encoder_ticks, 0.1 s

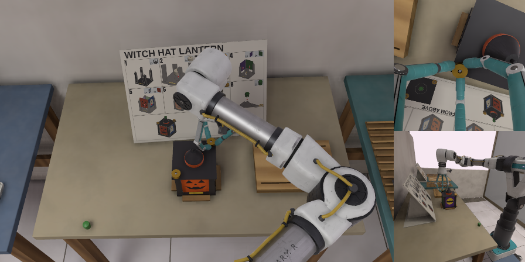R joints 90 54 -79 111 89 -98 -24, 579 -266 130, 0 0 -100, 17 99 0, 17, tips 0 -14 198, 14 5 199, -13 10 199. Torso joints 283. Base. Camera 8 -271 1048, 55 4 -83, 1 -100 -4
3074,2667,1155,3308,3066,931,1772,17,0,-14,198,14,5,199,-13,10,199,283,0,0,2048

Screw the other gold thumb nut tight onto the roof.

3074,2665,1154,3303,3067,932,2151,14,0,5,191,-17,-5,186,14,-11,185,284,0,0,2048
